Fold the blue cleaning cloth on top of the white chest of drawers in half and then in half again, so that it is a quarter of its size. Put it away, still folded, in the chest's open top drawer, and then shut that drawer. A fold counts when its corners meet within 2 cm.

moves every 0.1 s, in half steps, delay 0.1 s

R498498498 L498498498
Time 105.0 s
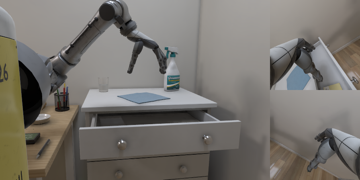C510 R572494306500600500599500514104t509490633i525612635m507613635r489613631e552464217 L507517433500600500401500486104t509510633i525388635m507387635r489387631e416524433

Li499500500m500502500
Li497500500m499521498r499511501
Li494500500m498547484r499545493
Li493500500m500557458r500563468
Lm501540455r501552444
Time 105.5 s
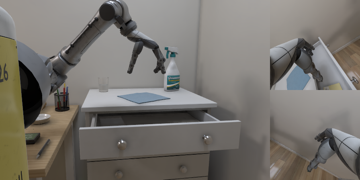C510 R572494306500600500599500514104t509490633i525612635m507613635r489613631e552464217 L507517433500600500401500486082t509510633i519388634m505437616r487434621e417524433

Lm502516469r502522451
hold
Lm500501493r500500492
Lt500498501i499501500m500500495r500500498
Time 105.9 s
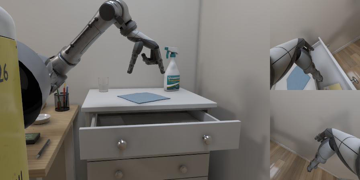C510 R572494306500600500599500514104t509490633i525612635m507613635r489613631e552464217 L507517433500600500401500486073t509510633i517389635m507453585r489456573e417524433

L497500506500494500500t501494501i500504501
L499504520500486500500t502491501i500506501
L500510536500474500500t502490500i500507499
L499514551502462498500i500504499
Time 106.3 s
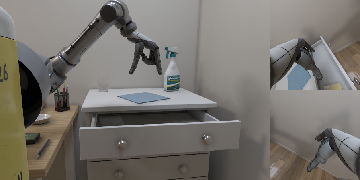C510 R572494306500600500599500514104t509490633i525612635m507613635r489613631e552464217 L507518437500600499403499475059t510501635i516399637m507453581r489457572e416524433

L499518563502452498500i500500498
L498520569502448500500t500503498i500499499
L500520569502446500500t500499500i500501500
L500520569504444499500t500495501i500504501m500500499r500500499
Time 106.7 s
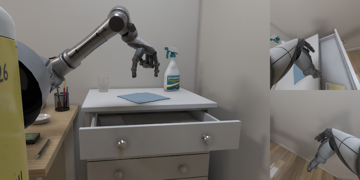C510 R572494306500600500599500514104t509490633i525612635m507613635r489613631e552464217 L507522450500600499416499446056t511499633i516400635m507453581r489457572e415524433

L500520569504444499500t501498500i500501500r501500500
L500520569504446499500
L500520569502446498500
L500520569502444498500m500500501r499500500e517462507
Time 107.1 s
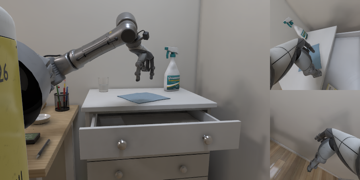C510 R572494306500600500599500514104t509490633i525612635m507613635r489613631e552464217 L508527465500600500444500417053t511496634i517402636m507453580r490457571e416520434

L500520569504444501500
L500520571504446501500
L499524573504446499500
L501530575502444498500
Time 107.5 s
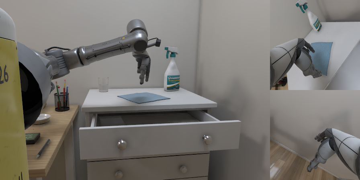C510 R572494306500600500599500514104t509490633i525612635m507613635r489613631e551464217 L508533483500600501487501401053t511497633i516401635m507453581r489457571e422510435

L501540573502448498500
L500550567504458499500e542440501
L497548552504468499500e535438496
L496534534504478499500e533448496
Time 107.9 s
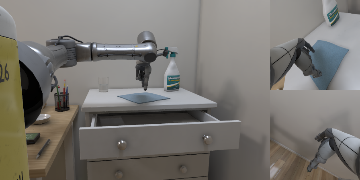C510 R572494306500600500599500514104t509490633i525612635m507613635r489613631e552464217 L509543498499600501519501402053t511497633i516401635m507453581r489457571e431498436

L497518518502486498500e525466496
L497504506e513482498
Le502492498
L496498497
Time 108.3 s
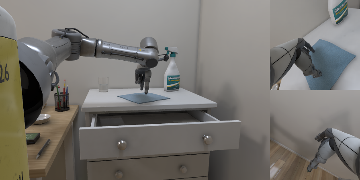C510 R572494306500600500599500514104t509490633i525612635m507613635r489613631e551464217 L509546500500600502525502403053t511497633i516401635m507453581r489457571e433494435

hold
hold
L496504499
L498518502e510492500
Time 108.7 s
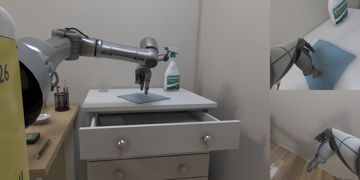C510 R572494306500600500599500514104t509490633i525612635m507613635r489613631e551464217 L509546501500600502525502403053t511497633i516401635m507453581r489457571e433493435

L497524504e508494499
L497524504502500500500t500499500e506504501
L496520501t500502500i500498500e504512503
L498516498
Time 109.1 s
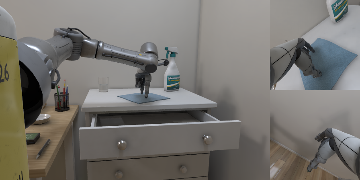C510 R572494306500600500599500514104t509490633i525612635m507613635r489613631e551464217 L509552502499600502525503403053t511497633i516401635m507453581r489457571e434493435

L497510495
hold
hold
hold
Lt500502501
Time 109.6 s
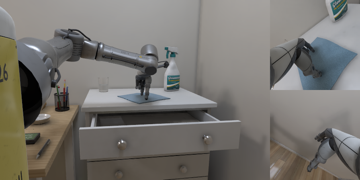C510 R572494305500600500599500514104t509490633i525612635m507613635r489613631e551464217 L509554502499600502525502403055t511498633i516399635m507453581r489457571e435494435

hold
L497504495500502500500
L502504488500508500500t500503500
L508504477502514500500
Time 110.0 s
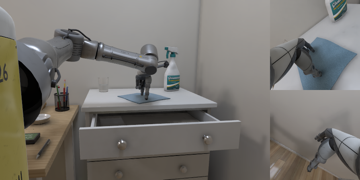C510 R572494305500600500599500514104t509490633i525612635m507613635r489613631e552464217 L510553502500600502523502403055t511497635i516399635m507453581r489457571e435494435

L514504464502522500500i500502500m500500499
L520504457502528500500t500502499m500500498r500500499
L522504455502530500500
L524504454500530500500t500500499i500501500r500500498
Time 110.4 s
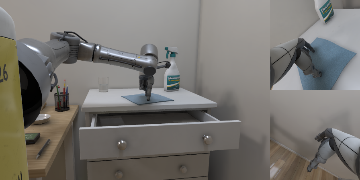C510 R572494305500600500599500514104t509490633i525612635m507613635r489613631e552464217 L515553494500600503504503400055t511498634i516401635m507453579r489457571e431498436

L524504454500530500500i500502500
L524504455500530500500t500499500i500503500
L518502465500524498500t500499500i500504500
L511502473500516498500
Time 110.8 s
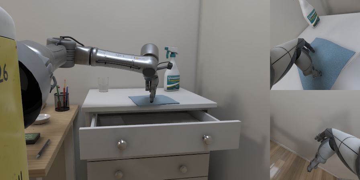C510 R572494305500600500599500514104t509490633i525612635m507613635r489613631e551464217 L520554486500600502485502401052t511496633i516402635m507453579r489457569e428501436

L505504485t500499500i500503500r500500501
L499504494500504500500t500498500i500503500
hold
Li500503500
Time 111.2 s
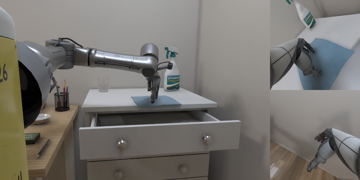C510 R572494305500600500599500514104t509490633i525612635m507613635r489613631e551464217 L521554484500600502479502402049t511494633i516405635m507453579r489457570e427502436

Lt500498501
L496502497
L497504495502502500500i500501500
L497504493502506500500t500499500i500499500m500500501r500500501
L497504493500506498500t500501500i500497501
L497504493500506498500m500500501
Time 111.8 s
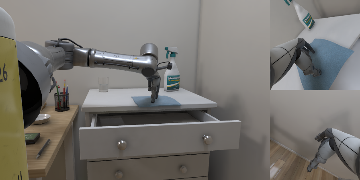C510 R572494305500600500599500514104t509490633i525612635m507613635r489613631e551464217 L521553483500600502476502403047t512492634i516406635m507453579r489457571e427503436

Li501498500m500500501
Lt500503500
Lt499500500
Lt500499500i500501500m500500499r500500499
L496498497502500500500
L494478497508496499500t500501500
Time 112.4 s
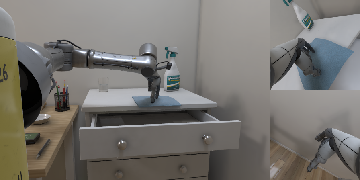C510 R572494305500600500599500514104t509490633i525612635m507613635r489613631e551464217 L521553482501600502474502403048t512492634i516403635m507453580r489457571e426504436

L495460491516492499500t500503500i500499500r500500501
L500460476525488498500t499504500m500500501
R497498495 L505470460527486497500t500498500i500503500
L509482451527486499500t500498500i500502500
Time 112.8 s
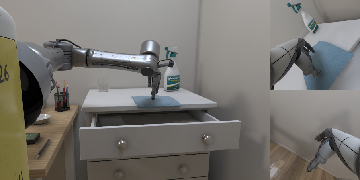C510 R572494305500600500599500514104t509490633i525612635m507613635r489613631e551464217 L521546479501598518482518403050t511494634i516403635m507453580r489457571e426503436

L510490445529486499500t500494500i500506500m500500498r500500499
L510492441529486499500t500499500i500502500m500499500r501500500e544420492
L510494441527486499500t500497500i500505500m500500501
L508496444527486499500t501497500i500505500m500500501r500500501e588362463
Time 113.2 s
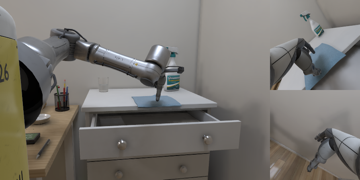C510 R572494306500600500599500514104t509490633i525612635m507613635r489613631e551464217 L524545469500593536491536407044t512491634i516408635m507453579r489457571e432494435

L505502450527486499500t501495500i500505500e607366448
L502520464523486498500t501493500i500505500e615402445
L500534480521486498500t500498500i500505500
L497540491520488500500t500498500
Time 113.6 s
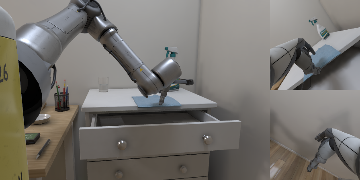C510 R572494305500600500599500514104t509490633i525612635m507613635r489613631e551464217 L525549461496583555503555417034t513484634i516415635m507453580r489457572e458467424

L496538497518490499500
L495528503514492498500t500498500
L494518509508494499500t500498500
L495506517504498499500t500501500i500501500
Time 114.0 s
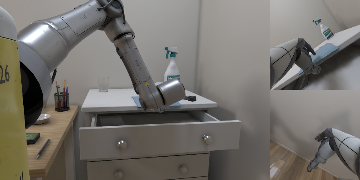C510 R572494306500600500599500514104t509490633i525612635m507613635r489613631e551464217 L524555463493577564508564424032t513483634i516417635m507453580r489457572e472467420

L494500521t500497500i500506500m500500499r500500499
L494498523500500500500t500499500i500501500m500501500r500500499
L495496519t500497500i500501500m500500501
L496496510t500499500i500497500m500500501r500500501
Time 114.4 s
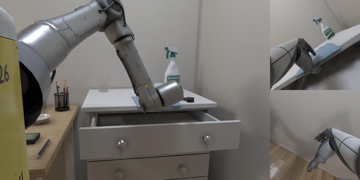C510 R572494306500600500599500514104t509490633i525612635m507613635r489613631e551464217 L524556467493576564508565424029t513482634i516420635m507453580r489457571e471468420

Lr500500501
hold
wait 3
L496496497
L497494495
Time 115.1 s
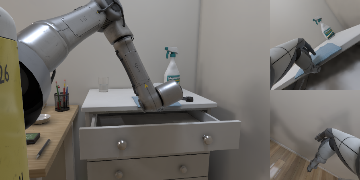C510 R572494306500600500599500514104t509490633i525612635m507613635r489613631e551464217 L523556468493576564508565424030t513481634i516417635m507453580r489457572e469468421

hold
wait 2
Lt501497500i500503500
L497496493t500495500i500504500m500500499r500500499
L497494491t500499500i500501500m500500499
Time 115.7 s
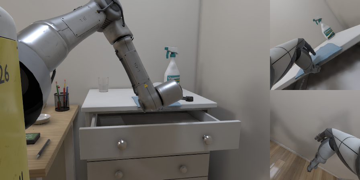C510 R572494306500600500599500514104t509490633i525612635m507613635r489613631e551464217 L523555467493576564508565424026t514478634i517420635m507453580r489457571e469468421

L499494494t501497500i500503500m500499500
L499494494t501496500i500505500m500500501
L499494494r500500501
L499496494t501496500i500505500
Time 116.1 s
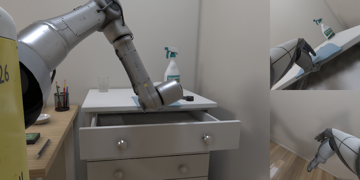C510 R572494306500600500599500514104t509490633i525612635m507613635r489613631e551464217 L523555466493576564508565424021t514475634i517423635m507453580r489457571e469468421

L499496494t501496500i500505500
L499494494t501496500i500505500
L499494494t501496500i500505500
L497494495t501496500i500505500
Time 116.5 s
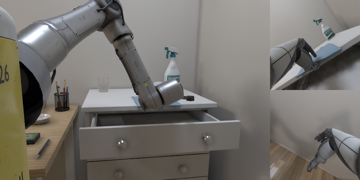C510 R572494306500600500599500514104t509490633i525612635m507613635r489613631e551464217 L523554465493576564508565424012t515470634i517430636m507453581r489457572e469467421

L497494495t501496500i500505500
L499494496t501496500i500506500
L499496496t500496500i500506500
Lt501496500i501506500
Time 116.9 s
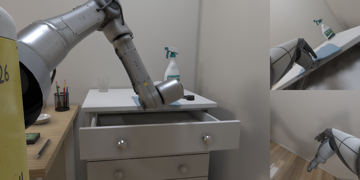C510 R572494306500600500599500514104t509490633i525612635m507613635r489613631e551464217 L523554465493576564508565424005t516466634i517436636m507453581r489457572e469467421

Lt501496500i501506500
L498496498t501496500i501506500
Lt501496500i501506499
Lt501496500i501507498
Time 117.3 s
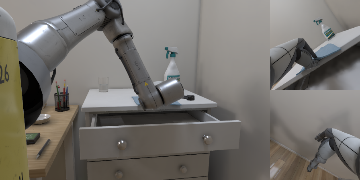C510 R572494306500600500599500514104t509490633i525612635m507613635r489613631e551464217 L523554465493576564508565424000t517462634i518442636m507453581r489457572e469467421

Lt501495500
Lt501494500
Lt501495499m500500499r500500499
Lt501490497i501510497m500500498r500500498
Lt502485495i502515495m500500496r500500497
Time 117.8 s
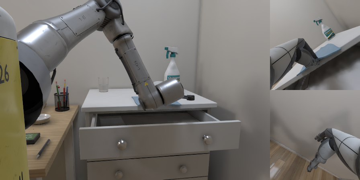C510 R572494306500600500599500514104t509490633i525612635m507613635r489613631e551464217 L523554465493576564508565424000t517461636i518443636m507453580r489457571e469467421

Lt502485495r500500497
Lt502484495m500500497r500500497
L498494500498500500500t502483495i502514495m500500497r500500497
L497482506490498498500t502483495m500500497r500500497
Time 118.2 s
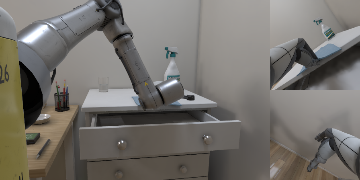C510 R572494306500600500599500514104t509490633i525612635m507613635r489613631e551464217 L524554465493577564508564424000t516461636i518445636m507453575r489456567e468467421

L496470513480494497500t502483495m500500497r500499497
L494460521472494495500t502483495m500500497r500499497
L493452527468496496500t502483495m500500497r500499497
L492452533468498496500t502483495m500500497r500499497
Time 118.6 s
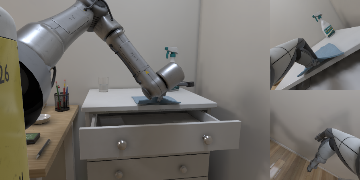C510 R572494305500600500599500514104t509490633i525612635m507613635r489613631e551464217 L523547469493588547512548413000t516461636i518445636m507453571r489455563e452469426

L491452537470500495500t502483495m500499497
L490458543474500496500t502483495r500499499
L490464547478500496500t502483495m500499498r500499499
L489470553480500497500t502483494
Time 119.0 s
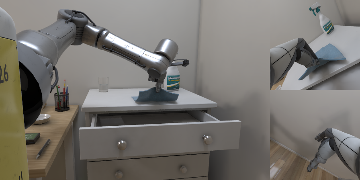C510 R572494306500600500599500514104t509490633i525612635m507613635r489613631e551464217 L522538477496596528514528405000t516461636i518445636m507452568r489454561e438482432

L486480554482500497500t502483494
L488494555484500497500t502483494
L488508555486500498500t502483495
L489518553486500498500t502483495
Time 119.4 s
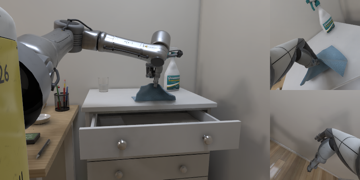C510 R572494306500600500599500514104t509490633i525612635m507613635r489613631e551464217 L520538489498599514514514402000t516461636i518445635m507452567r489454560e437485433

L487524549486500498500t502483495
L488528545484500497500t502483495
L489534541482500497500t502483495
L492532533485500495500t502483495
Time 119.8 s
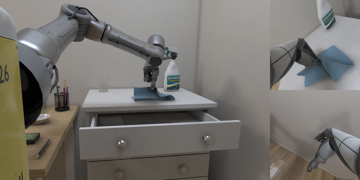C510 R572494305500600500599500514104t509490633i525612635m507613635r489613631e551464217 L518545499499600501514501401000t516461636i518445635m507452567r489454560e445473429

L494526523489500496500t502483494
L494512511t502483494
L496502499t502483494
Lt502483495
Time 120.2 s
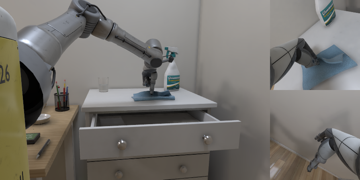C510 R572494306500600500599500514104t509490633i525612635m507613635r489613631e551464217 L518549503501600495514495401000t516461636i518445635m507452567r489454560e450472428

L497496495500500500500t502483495
Lt502483495
Lt502483495
Lt502483495
L496496497t502483495
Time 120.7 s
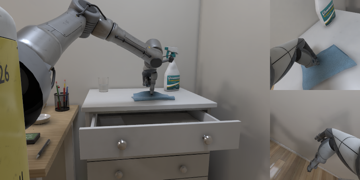C510 R572494306500600500599500514104t509490633i525612635m507613635r489613631e551464217 L518549503501600495514495401000t516461636i518445635m507452567r489454560e450472428

Lt502485495i502512496m500500501r500500501
Lt501493497i501502499m500501506r500502505
Lt500502498i499492500m500502509r500503507
Lt499504499i498485501m500500507r500501506
Lt499505499i498486499m500500507r500501506
Lt499504500i499493499m500500502r500500505
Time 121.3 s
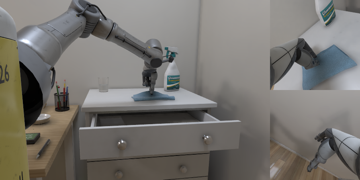C510 R572494306500600500599500514104t509490633i525612635m507613635r489613631e551464217 L518549503501600495514495401001t516463634i517439636m507453576r489456567e450472428

Lt500501500i500499500m500500502
Li500501500m500500501r500500501
L496496497t499504500i499497500
L496496499t499507500i500494500
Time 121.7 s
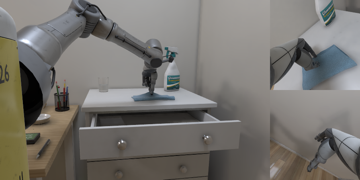C510 R572494306500600500599500514104t509490633i525612635m507613635r489613631e551464217 L518549503501600495514495401009t516467634i516432635m507453580r489456571e450472428

L495494503t500503500i500497500
L495492507t500503500i500496500
L496482510502502500500
L496464510506508501500t499505500i499494500
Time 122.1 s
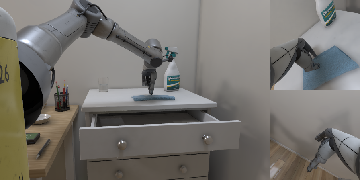C510 R572494306500600500599500514104t509490633i525612635m507613635r489613631e551464217 L517548505500600495513495401016t515472634i516426635m507453580r489457571e451472427

L494456501508524499500t500502500i500498500
L496462487506544499500t499505500i500496500
L500476476504558499500t499507500i500494500e405632544
L501488472502562500500t499510500i500491500e434620529
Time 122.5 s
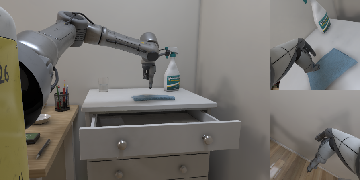C510 R571494306500600500599500514104t509490633i525612635m507613635r489613631e551464217 L518540503500600500485500401025t514478634i516421635m507453580r489457571e435489434

L496492475502560500500t498510500i500490500e451584512
L502496478500562498500t498511500i500489500e465558504
L498506486500562500500t498511499i500489500
L498510489500562500500t499509499i500491500
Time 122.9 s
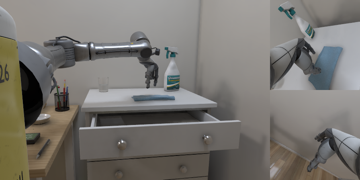C510 R572494305500600500599500514104t509490633i525612635m507613635r489613631e552464217 L518540500500600501442501418045t512491634i516407635m507453580r489457571e426504436

L497512491498560498500
L497512491498560498500
L497512491500562498500
L497510491500562498500
